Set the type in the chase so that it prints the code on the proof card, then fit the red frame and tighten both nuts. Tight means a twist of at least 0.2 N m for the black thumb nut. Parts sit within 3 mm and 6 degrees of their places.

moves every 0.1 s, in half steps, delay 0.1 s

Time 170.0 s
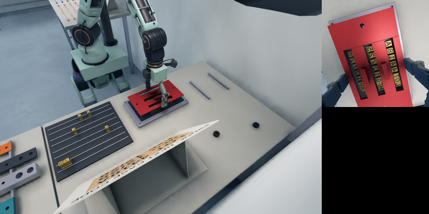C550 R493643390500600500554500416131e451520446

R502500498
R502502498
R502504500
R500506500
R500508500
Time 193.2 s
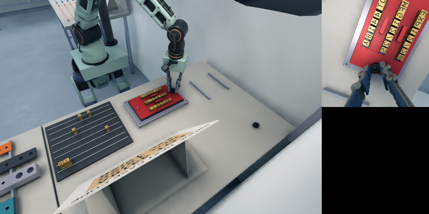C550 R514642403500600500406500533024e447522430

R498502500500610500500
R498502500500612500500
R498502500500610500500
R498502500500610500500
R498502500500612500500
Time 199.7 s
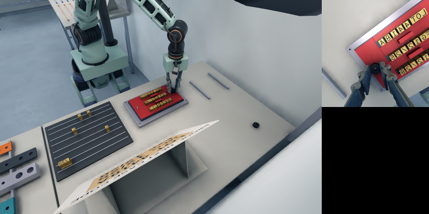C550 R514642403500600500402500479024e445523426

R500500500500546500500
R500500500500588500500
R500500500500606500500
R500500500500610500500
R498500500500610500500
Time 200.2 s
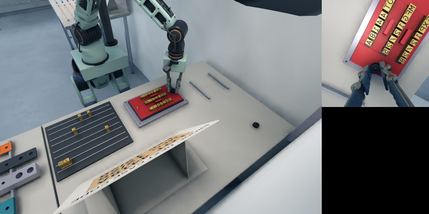C550 R514642403500600500406500533024e447522429

R498500500500610500500
R498500500500612500500e514498527
R498500500500610500500
R498500500500612500500
R498500500500610500500
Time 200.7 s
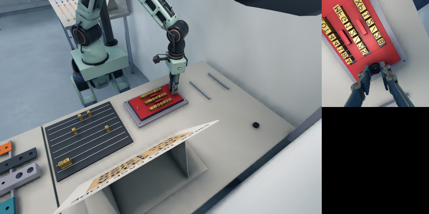C550 R514642403500600500481500598024e450522435

R498500500500610500500
R498500500500612500500
R498500500500610500500
R498500500500610500500
R498500500500610498500
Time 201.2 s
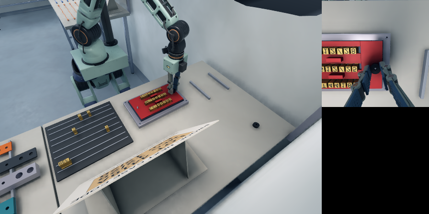C550 R514642403500600500575500566024e453522441

R498500500500612498500e514504529
R498500500500610500500
R498500500500610500500
R498500500500610500500
R498500500500610500500
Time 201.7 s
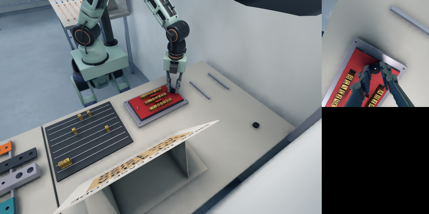C550 R514642403500600500595500468024e457523448

R498500500500610500500
R498500500500610500500
R498500500500610500500
R498500500500612500500
R498500500500612500500
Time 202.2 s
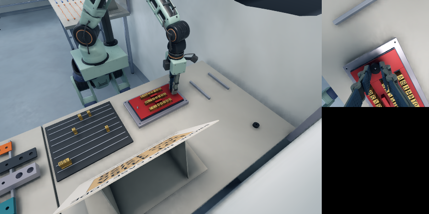C550 R514642403500600500521500402024e461526455

R498500498500602500500e520518535
R498500498500562500500
R498500498498524500500
hold
hold
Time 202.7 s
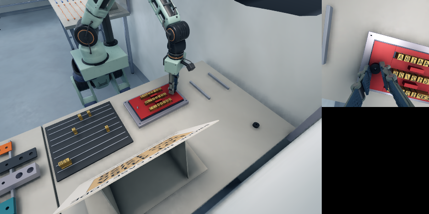C550 R514642403500600500452500412024e465529461

R498500498500498502515
hold
hold
hold
R500500502498492500500
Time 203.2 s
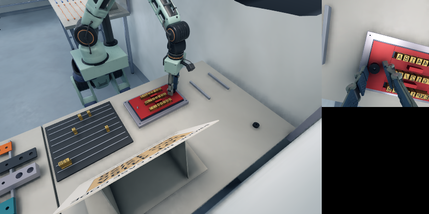C550 R514642403500600500453500412039e465529461

R500500500500454500500
R500500500500414500500
R500500498500394500500
R500500502500390500500
R502500500500388500500
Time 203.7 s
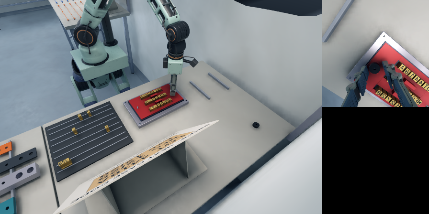C550 R514642403500600500494500400039e462527457

R500500500500390500500
R500500500500392500500
R500500500500390500500
R500500500500390502500
R500500500500388502500
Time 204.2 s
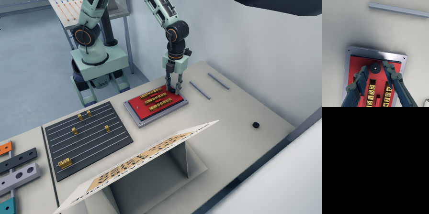C550 R514642403500600499583499445039e457524449

R500500500502390500500
R500500500502390500500
R500500500500390500500e491496483
R500500500500392500500
R500500500500390500500
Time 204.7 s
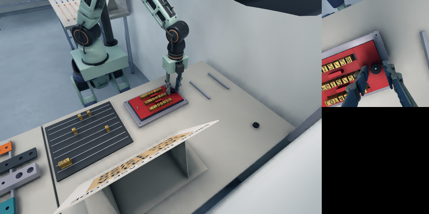C550 R514642403500600500590500545039e454522442

R500500500500390500500
R500500500500390500500
R500500500500388500500
R500498500500390500500
R500498500500390500500
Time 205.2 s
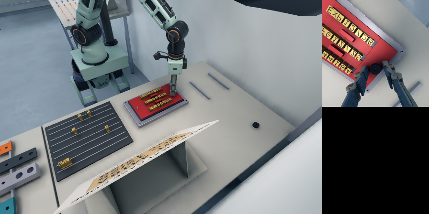C550 R514642403500600500507500600039e451522436

R500500500500388500500
R500502500500390500500
R500500500500392500500
R500500500500390500500e491502485
R500500500500390500500
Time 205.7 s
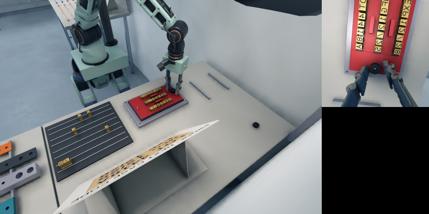C550 R514642403500600500412500547039e447522429

R502500502500398500500
R500500500500436500500
R500500500500476500500
hold
R500500500500500500461
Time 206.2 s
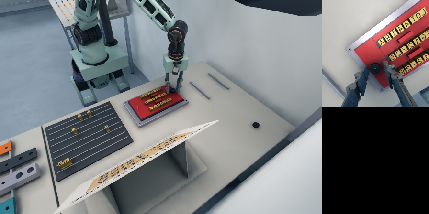C550 R514642403500600500402500479039e446523426

hold
hold
hold
hold
hold
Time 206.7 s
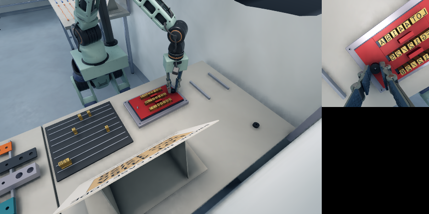C550 R514642403500600500402500479025e446523426

R500500500500508500500
R500500500500548500500
R500500500500588500500
R500500500500606500500
R498500500500610500500
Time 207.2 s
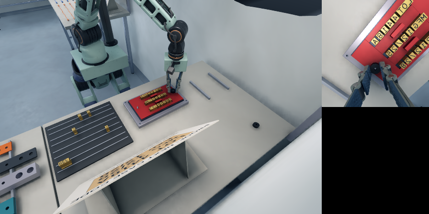C550 R514642403500600500401500513024e447523428

R498502500500612500500
R498502500500612500500
R498502500500610500500
R498502500500612500500
R498502500500610500500
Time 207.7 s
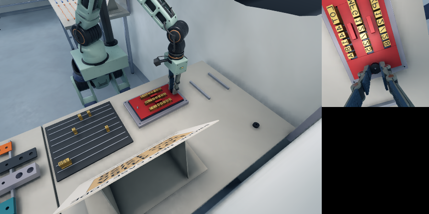C550 R515642403500600500461500592024e450522434

R498502500500610500500
R498502500500610500500
R498502500500610500500e514500529
R498502500500612500500
R498502500500612500500
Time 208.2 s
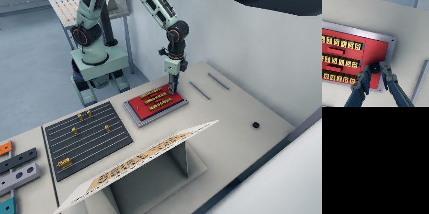C550 R515642403500600500559500581024e453522440

R498502500500612500500
R498502500500610500500
R498502500500610500500
R498502500500610500500
R498502500500610500500
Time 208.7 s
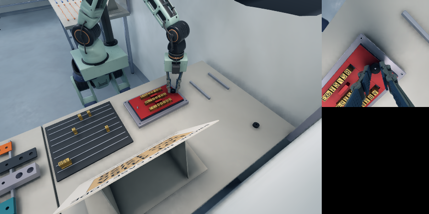C550 R514642403500600500599500489024e456523446

R498502500500610500500
R498502500500610500500
R498502500498610500500e518510535
R498502500498610500500
R498502500498610500500
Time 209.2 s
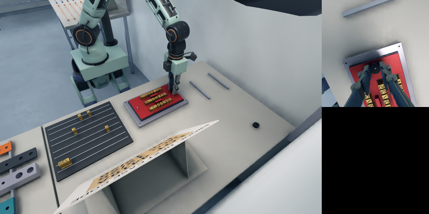C550 R514642403500600500540500408024e461525453

R498502500498612500500
R498502500498604500500
R500502498498562500500
R498502498498522500500
hold
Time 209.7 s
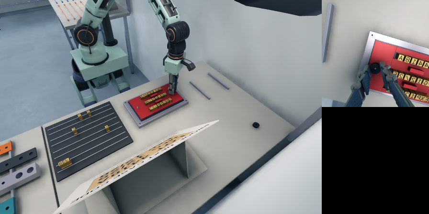C550 R514642403500600500456500410024e465529460

hold
R500502498500498500515
hold
hold
R500500500
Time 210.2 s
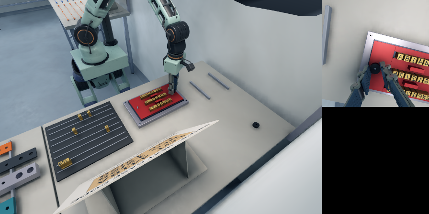C550 R514643403500600500452500412026e465529460

R500498500500492500500
R500500500500454500500
R500500500500412500500
R500500500500392502500
R500500500500392500500
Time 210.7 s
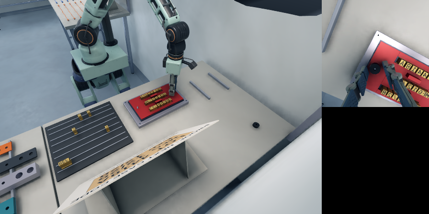C550 R514643403500600500475500403039e463527457

R502500500500388500500
R500498500500388500500e485490477
R500500500500390500500
R500500502500388500500
R500500500500390500500
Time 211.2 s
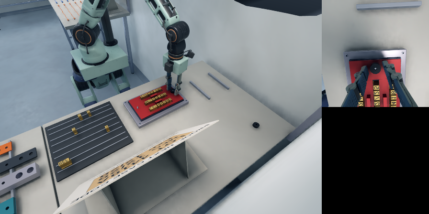C550 R514643403500600500578500437039e459524450

R500500500500390500500
R500500500500390500500
R500500500500390500500
R500500500500390502500
R500500500500390502500
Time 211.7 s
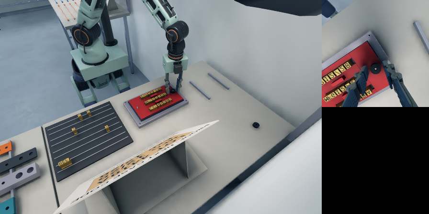C550 R514643403500600500594500535039e454522443

R500500500500390500500
R500500500500390500500e491498483
R500500500500390500500
R500500502500390500500
R500500500500388500500
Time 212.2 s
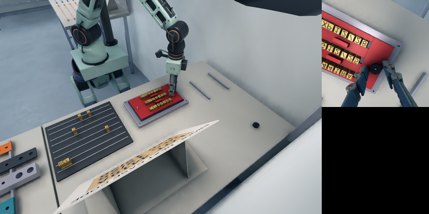C550 R514643403500600500518500598039e452522437

R500500500500390500500
R500500500500390500500
R500500500500388500500
R500500500500390500500
R500500500500390500500
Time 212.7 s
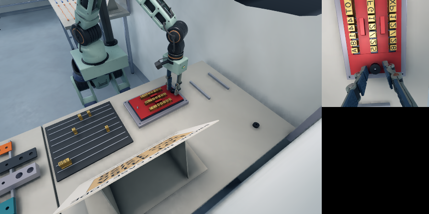C550 R514643403500600500431500572039e448522431

R500500500500390500500e493504482
R500500500500398500500
R500500502500436500500
R500500500500478500500
hold
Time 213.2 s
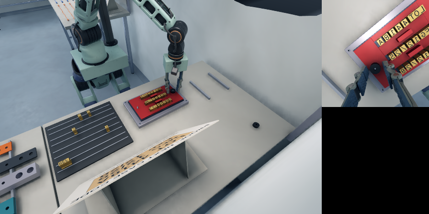C550 R514643403500600500402500481039e446523426

R500500500500500500461
R500500500
hold
hold
hold
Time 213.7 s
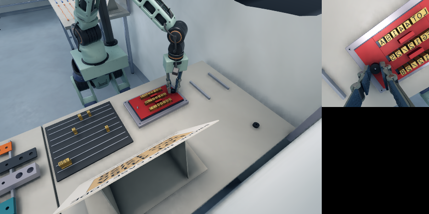C550 R514643403500600500402500479025e446523425

hold
R500500500500508500500
R500500500500544500500
R500500500500580500500
R500500500500598500500
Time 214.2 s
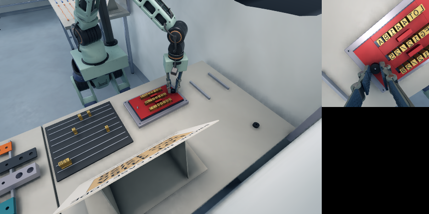C550 R514643403500600500400500492024e446523426

R500500500500602500500
R498500500500602500500
R498500500500602500500
R498500500500602500500
R498500500500602500500
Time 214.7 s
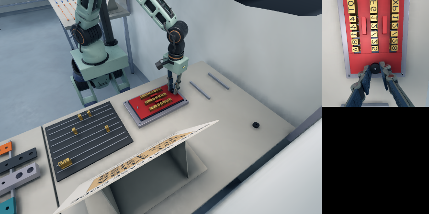C550 R514643403500600500428500570024e449522432

R498500500500600500500
R498500500500602500500
R498500500500602500500
R498500500500602500500
R498500500500602500500
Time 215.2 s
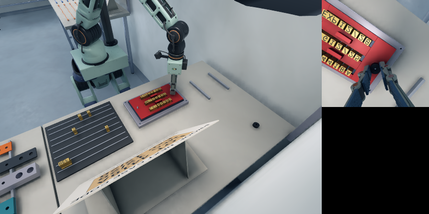C550 R515643403500600500525500597024e452522437

R498500500500600500500e514502527
R498502500500602500500
R498502500500600500500
R498502500500602500500
R498502500500600498500
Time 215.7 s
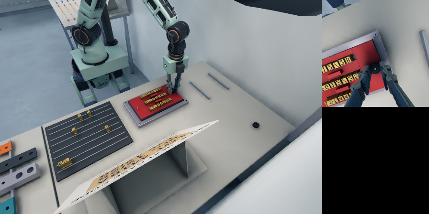C550 R514643403500600500590500544024e455523444

R498502500500602498500
R498502500500602500500
R498502500500602500500
R498502500500602500500
R498502500500604500500
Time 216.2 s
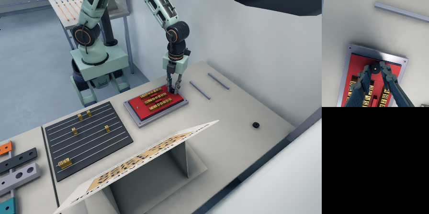C550 R514643403500600500588500453024e458524449

R498502500500596500500
R498500500500560500500
hold
hold
hold
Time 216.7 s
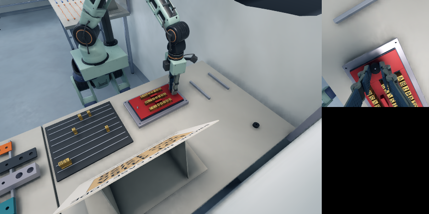C550 R514643403500600500534500406024e461525454

R500500500500502500516
hold
hold
hold
R502490500
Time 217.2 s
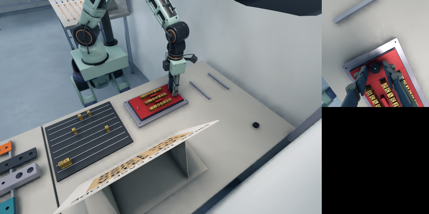C550 R514643403500600500533500406040e461525454

R502470500
R512460493500502500500e495496508
R529464482500504500500
R550478471500506500500
R569492458500512500500
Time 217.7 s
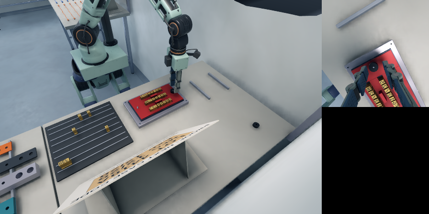C550 R516637402500600500532500405040e460525454

R585500449500516500500
R593506446500518500500
R593506446500520498500
R595504444500522498500
R595504444499522490500
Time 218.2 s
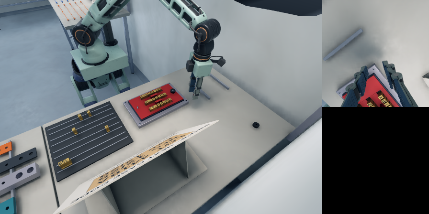C550 R540635388499600500517500401040e477542444

R597506444501522476500
R595502446502520464500
R597500444499520456500
R601502442497520452500
R601502442497520450500
